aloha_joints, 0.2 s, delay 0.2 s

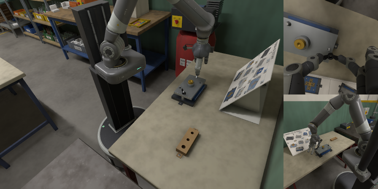R joints -36 24 10 109 -21 55 -82, 421 358 122, 1 0 -100, -46 89 -1, 36, tips 0 -31 175, 30 102 174, 0 28 178, -30 100 175. Torso joints 710. Base. Camera 907 -425 725, -62 43 -66, 64 76 -10
[-0.634, 0.413, 0.182, 1.906, -0.366, 0.961, -1.425, 0.24, 0.000, -0.031, 0.175, 0.030, 0.102, 0.174, 0.000, 0.028, 0.178, -0.030, 0.100, 0.175, 0.710, 0.000, 0.000, 0.000]

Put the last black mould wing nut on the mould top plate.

[-0.640, 0.403, 0.167, 1.933, -0.352, 0.939, -1.351, 0.14, 0.000, -0.017, 0.172, 0.030, 0.108, 0.170, 0.000, 0.006, 0.171, -0.030, 0.107, 0.170, 0.710, 0.000, 0.000, 0.000]
